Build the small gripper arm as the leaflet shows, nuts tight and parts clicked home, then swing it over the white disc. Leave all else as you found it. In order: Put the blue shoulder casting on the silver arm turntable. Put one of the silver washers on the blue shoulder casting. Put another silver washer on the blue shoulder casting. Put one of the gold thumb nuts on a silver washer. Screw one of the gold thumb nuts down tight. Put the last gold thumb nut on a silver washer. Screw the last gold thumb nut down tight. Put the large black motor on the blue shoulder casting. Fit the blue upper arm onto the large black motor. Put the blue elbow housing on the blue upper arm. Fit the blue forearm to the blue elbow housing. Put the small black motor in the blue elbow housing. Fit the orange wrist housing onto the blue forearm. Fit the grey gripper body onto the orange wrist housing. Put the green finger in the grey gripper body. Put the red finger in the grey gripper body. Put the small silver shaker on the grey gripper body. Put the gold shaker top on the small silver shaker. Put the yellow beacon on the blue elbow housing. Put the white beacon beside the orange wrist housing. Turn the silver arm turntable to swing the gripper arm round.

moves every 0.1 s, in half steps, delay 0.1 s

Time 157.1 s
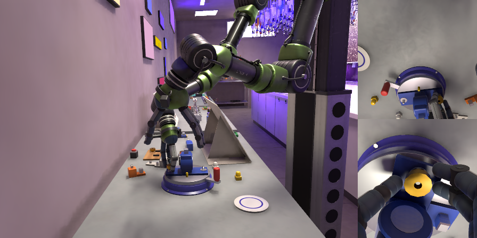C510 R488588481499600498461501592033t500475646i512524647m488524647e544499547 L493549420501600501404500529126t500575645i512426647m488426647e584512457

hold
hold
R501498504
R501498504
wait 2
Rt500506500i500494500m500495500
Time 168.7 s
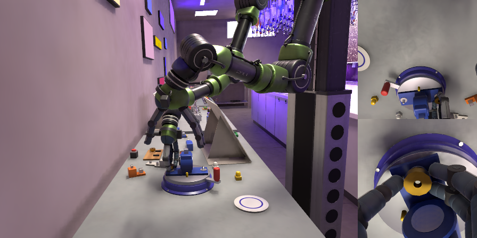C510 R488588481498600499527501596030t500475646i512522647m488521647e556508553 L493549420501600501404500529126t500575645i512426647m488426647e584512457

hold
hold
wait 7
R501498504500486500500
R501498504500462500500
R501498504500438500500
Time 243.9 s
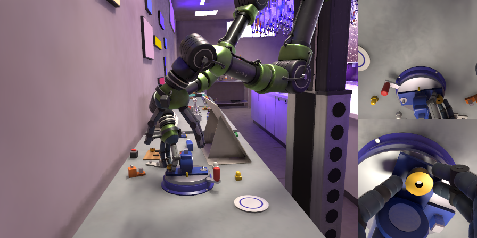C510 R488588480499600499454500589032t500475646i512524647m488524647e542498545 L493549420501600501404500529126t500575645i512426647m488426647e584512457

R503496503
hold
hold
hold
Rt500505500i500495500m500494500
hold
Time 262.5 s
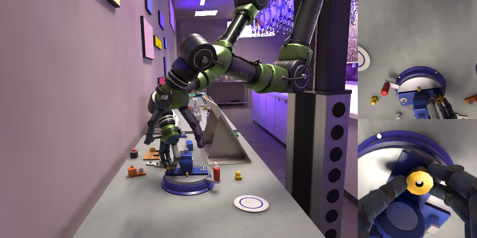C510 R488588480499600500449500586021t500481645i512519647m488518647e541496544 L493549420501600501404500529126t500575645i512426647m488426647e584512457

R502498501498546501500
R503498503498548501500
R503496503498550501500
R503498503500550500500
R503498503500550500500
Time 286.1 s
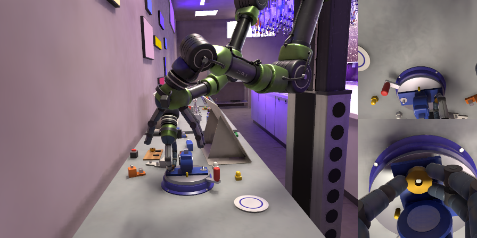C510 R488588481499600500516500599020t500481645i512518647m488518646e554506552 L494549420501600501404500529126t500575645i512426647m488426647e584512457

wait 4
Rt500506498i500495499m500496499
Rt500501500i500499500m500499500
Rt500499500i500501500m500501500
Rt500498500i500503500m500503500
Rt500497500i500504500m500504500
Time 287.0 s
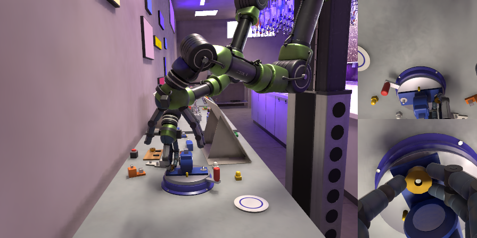C510 R488588481498600500529500596023t500479646i512519647m488519646e556507553 L494549420501600501404500529126t500575645i512426647m488426647e584512457

hold
Rt500498500
Ri500502500
R502498501500494500500m500501500
R502498501500480500500t500499500
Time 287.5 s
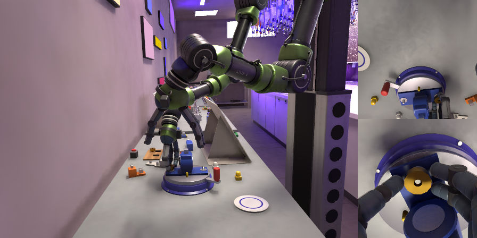C510 R488588481498600500529500596029t500476645i512523647m488522646e556507553 L493549420501600501404500529126t500575645i512426647m488426647e584512457

R502496501500466500500m500501500
R502496501500456500500
R501496502500452500500
R502498501500450500500
R502498501500450500500
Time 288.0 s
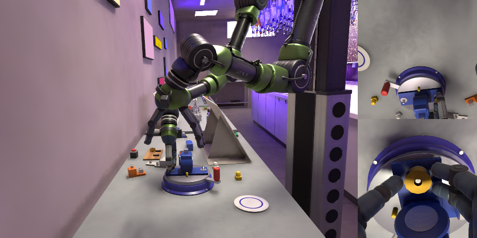C510 R488588481498600500500500600031t500475646i512523647m488523646e552505551 L493549420501600501404500529126t500575645i512426647m488426647e584512457

R502498501500450500500
R502498501500450500500
R502498499500450500500
R504498501499450498500
R504498501499450498500
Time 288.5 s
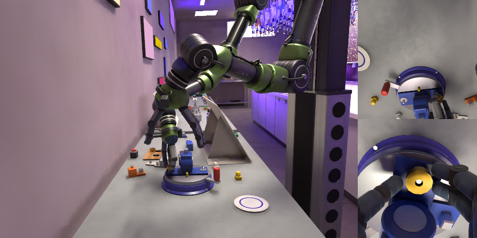C510 R488588480498600500469500595031t500475646i512523647m488523646e547501548 L494549420501600501404500529126t500575645i512426647m488426647e584512457

R503498503499456498500
R503498503500470500500
hold
hold
hold
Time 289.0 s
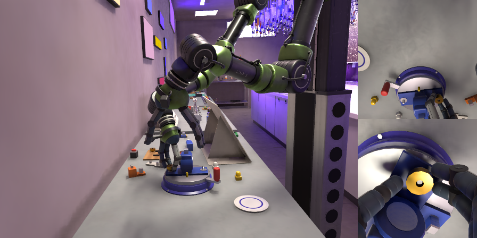C510 R488588480498600499447500585031t500475646i512523647m488523646e541496544 L493549420501600501404500529126t500575645i512426647m488426647e584512457

hold
Rt500503500i500496499m500498500
Rt500505500i500494499m500495500
Rt500505500i500494500
Rt500505500i500495500m500495500
Rt500505500i500501500m500501500
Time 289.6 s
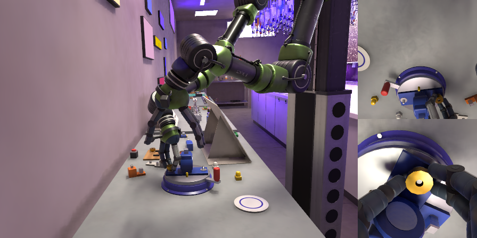C510 R488588480499600499447500585023t500481646i512520647m488521647e541496544 L493549420501600501404500529126t500575645i512426647m488426647e584512457

Rt500503499i500498499m500498499
Rt500506497i500494498m500494498
Rt500508496i500491497m500491497
Rt500506498i500493498m500493498
R503496503500514500500t500506498i500493498
R501496504500528500500
R501496504500542500500
R501496504498548501500
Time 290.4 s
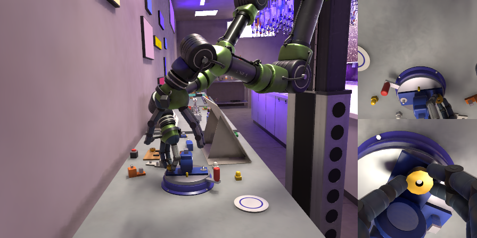C510 R488588480499600500452500588021t500481645i512518646m488519646e542497545 L493549420501600501404500529126t500575645i512426647m488426647e584512457

R501496504498550501500
R502494501498550501500
R502494501500550500500t500508497
R502496501500550500500t500509497i500493498m500493498
R503496503498550501500t500510496i500492497
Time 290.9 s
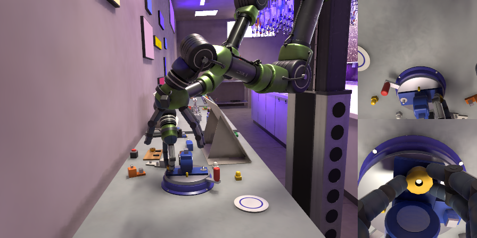C510 R488588481499600500485500599021t500481645i512518646m488519646e549503549 L493549420501600501404500529126t500575645i512426647m488426647e584512457

R501496504499550502500
R503496503499550502500m500493498
R503496503500548500500
R503496503500538500500
hold
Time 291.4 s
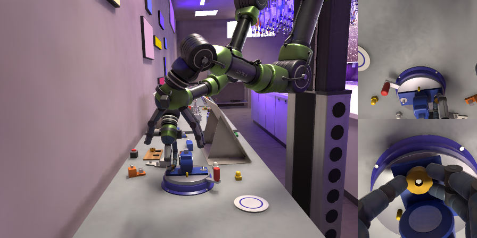C510 R488588481498600500520500598020t500481645i512518646m488518646e554507552 L493549420501600501404500529126t500575645i512426647m488426647e584512457

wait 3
Rt500509497i500493498m500495498
Rt500504499i500497499m500498499
Rt500499500i500501500m500501500
Rt500498500i500502500m500502500
Rt500497500i500503500m500503500
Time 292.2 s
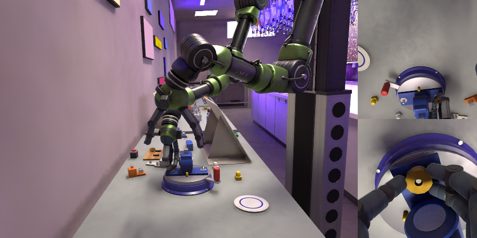C510 R488588481499600500530500595023t500480645i512519646m488519646e556507552 L493549420501600501404500529126t500575645i512426647m488426647e584512457

Ri500503500m500503500
hold
hold
Rt500499500i500501500
R501498502500488500500i500501500m500501500
R501498502500472500500t500498500i500501500
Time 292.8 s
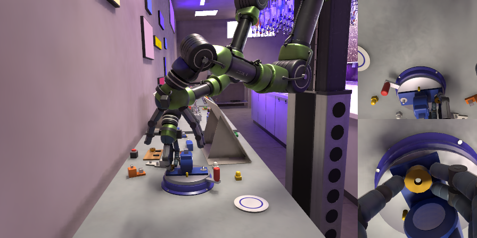C510 R488588481499600501529500596029t500477645i512522647m488522646e556507552 L493549420501600501404500529126t500575645i512426647m488426647e584512457

R502498501500458500500i500501500
R502498501500452500500
R502496501498450501500
R502498501498450501500
R502496501500450500500
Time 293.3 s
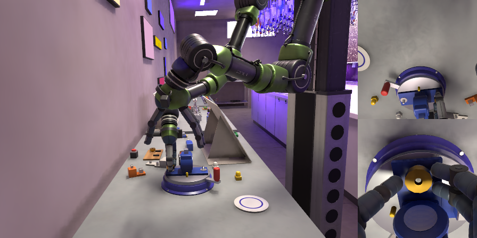C510 R488588480498600500497500600031t500475645i512523647m488523646e551505550 L493549420501600501404500529126t500575645i512426647m488426647e584512457

R502498501500450500500
R502498501500450500500
R502498501499450498500
R502498501499450498500
R502498501499452498500
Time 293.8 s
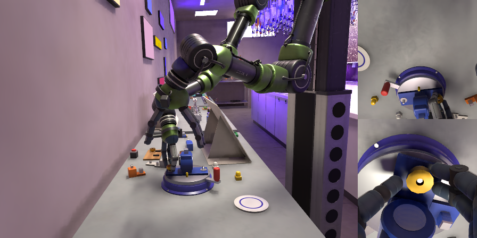C510 R488588480498600499462500592031t500475645i512523647m488523646e545500546 L493549420501600501404500529126t500575645i512426647m488426647e584512457

R503498503500464500500
R503498503500478500500
hold
hold
hold
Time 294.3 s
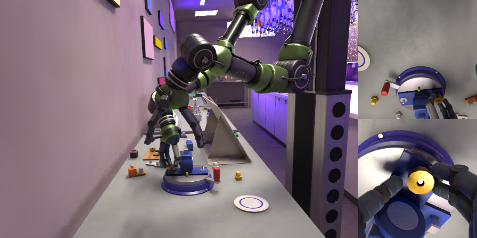C510 R488588480499600499447500585031t500475645i512523647m488523646e541496544 L493549420501600501404500529126t500575645i512426647m488426647e584512457

hold
Rt500504500i500495500m500496500
hold
Rt500504500i500495500m500496500
Rt500504500i500500499m500501500
Rt500504500i500501500
Rt500504500
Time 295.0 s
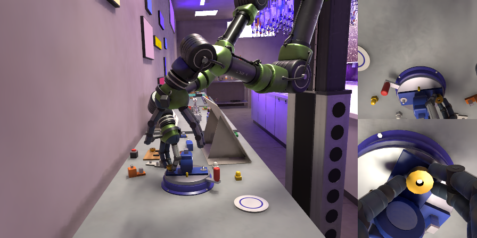C510 R488588480499600499447500585024t500481645i512521647m488522647e541496544 L493549420501600501404500529126t500575645i512426647m488426647e584512457

R502498501500506500500t500501499i500496499m500497499
R503498503500520500500t500504498i500493498m500494499
R501498504500536500500t500505497i500491497m500492498
R503498503500546500500t500506498i500493498
R503496503500550500500t500507498i500493498
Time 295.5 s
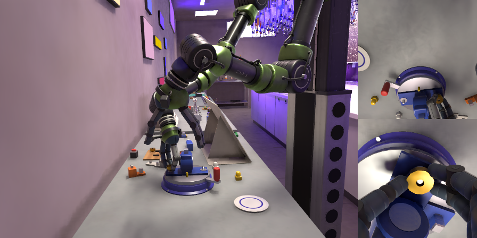C510 R488588480499600500461500592021t500482644i512519646m488520646e544499546 L493549420501600501404500529126t500575645i512426647m488426647e584512457

R502496501498550501500t500508498i500493498
R502496501498550501500t500509497i500492498m500494498
R501496504498550501500
R501496504500550500500
R503498503500550500500
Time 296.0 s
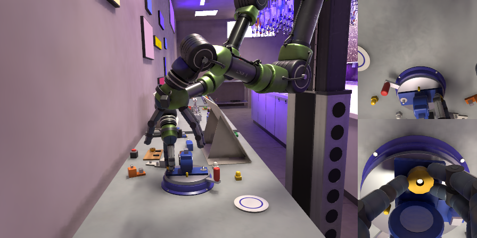C510 R488588480499600500495500600020t500482645i512519646m488519646e551504550 L493549420501600501404500529126t500575645i512426647m488426647e584512457

R504498505501550502500
R504496505501550502500
R504496505498544501500
R505496503498530501500
hold
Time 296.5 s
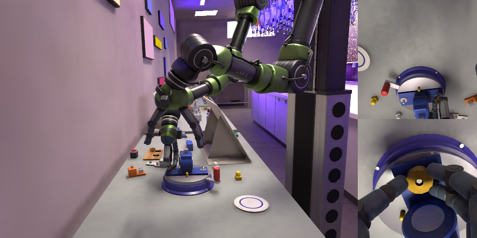C510 R488588481499600500525500597020t500482645i512519646m488519646e555507552 L493549420501600501404500529126t500575645i512426647m488426647e584512457

hold
hold
hold
R503498503
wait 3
Rm500495499
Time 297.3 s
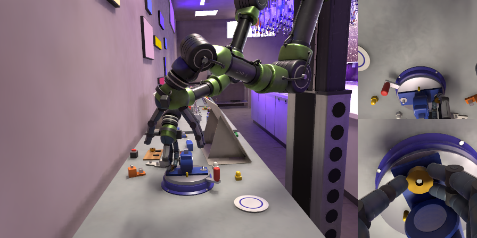C510 R488588480498600500529501596022t500481645i512519647m488520646e556507552 L493549420501600501404500529126t500575645i512426647m488426647e584512457

Rt500504499i500496499m500498500
Rt500499500i500501500m500501500
Rt500498500i500502500m500502500
Rt500497500i500503500m500503500
Ri500503500m500503500
Rm500501500
R501498502
Rt500498500i500501500
R501498502500490500500m500501500
R502496501500476500500t500498500
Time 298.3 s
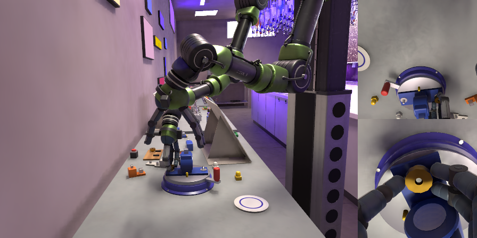C510 R488588481498600500529500596028t500478645i512523647m488522646e556507552 L494549420501600501404500529126t500575645i512426647m488426647e584512457

R503496503500462500500
R503498503500454500500
R502498501500450500500
R502498501500450500500
R501496502500450500500
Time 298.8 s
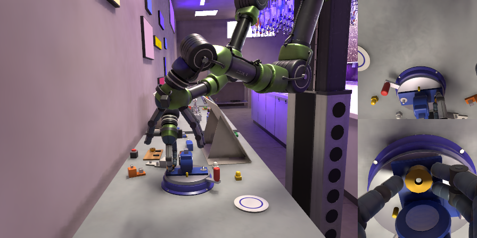C510 R488588481498600500502500600031t500476645i512523647m488523646e552505550 L493549420501600501404500529126t500575645i512426647m488426647e584512457

R501498502500450500500
R501498502500450500500
R503498503499450498500
R503498503499450498500
R503498503499450498500
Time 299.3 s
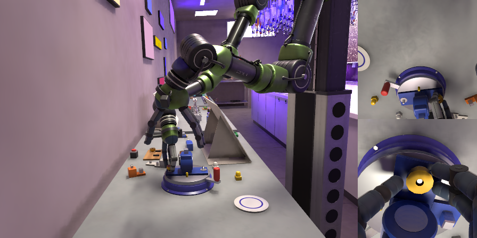C510 R488588480498600500466500594031t500476645i512523647m488523646e545500547 L493549420501600501404500529126t500575645i512426647m488426647e584512457

R501498502500460500500
R501496504500476500500
hold
hold
R503498503
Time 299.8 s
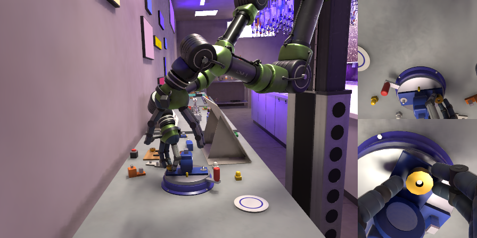C510 R488588480499600499447500585031t500476645i512523647m488523646e541496544 L493549420501600501404500529126t500575645i512426647m488426647e584512457

hold
hold
Rt500504501i500495500m500496501
hold
Rt500505500i500495500m500495500
Rt500506500i500494500m500499500
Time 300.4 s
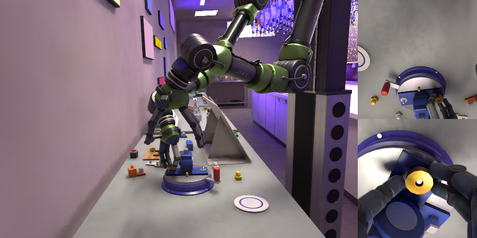C510 R488588480499600499447500585026t500478646i512520647m488521647e541496544 L493549420501600501404500529126t500575645i512426647m488426647e584512457

Rt500503500i500499500
Rt500505498i500497498m500495498
Rt500508496i500494497m500492497
hold
R503496503500504500500i500493498
R503496503500516500500t500507498
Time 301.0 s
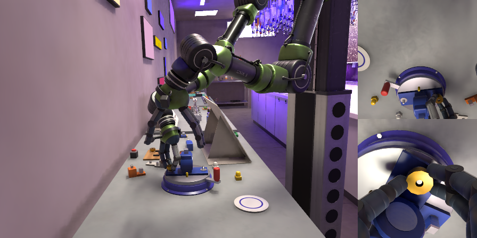C510 R488588480499600499448500585021t500481645i512518646m488520646e541496544 L493549420501600501404500529126t500575645i512426647m488426647e584512457

R503496503500532500500
R503496503500544500500
R503496503498548501500
R503494503498550501500m500494499
R502494501498550501500t500509497m500493498
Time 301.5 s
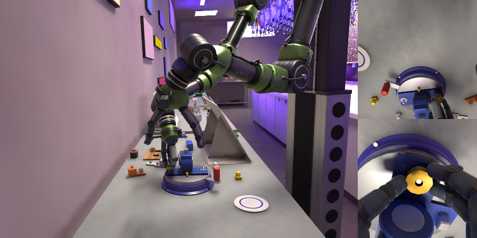C510 R488588481499600500473500596021t500481645i512518646m488519646e547501548 L493549420501600501404500529126t500575645i512426647m488426647e584512457

R502496501500550500500t500510496i500493497m500493498
R502496501500550500500t500511496i500492497m500492498
R503496503501550502500
R503494503499550502500
R503494503499550502500
